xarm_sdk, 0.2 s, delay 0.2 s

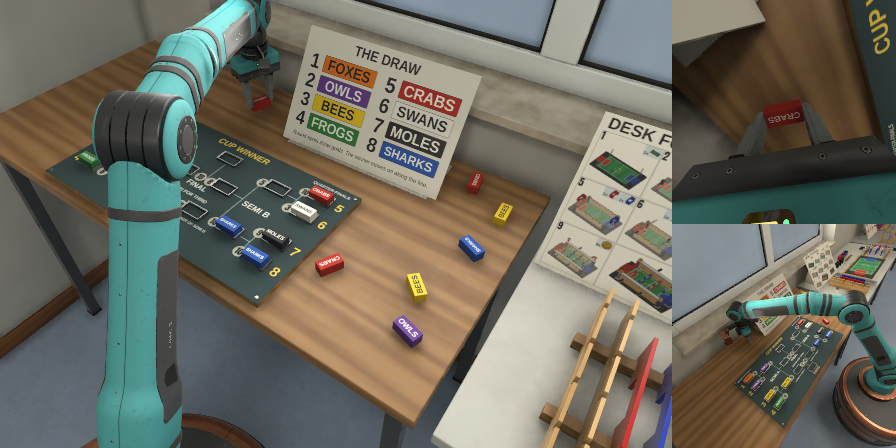R 756 554 856, 0 0 -100, -99 12 0, 49. Camera 108 -400 1556, 49 51 -71, 72 -69 0
arm.set_servo_cartesian([755.7, 554.3, 855.5, 180.0, 0.0, -97.1])
arm.set_gripper_position(377)

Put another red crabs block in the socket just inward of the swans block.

arm.set_servo_cartesian([685.7, 451.1, 863.1, 180.0, 0.1, -113.4])
arm.set_gripper_position(304)
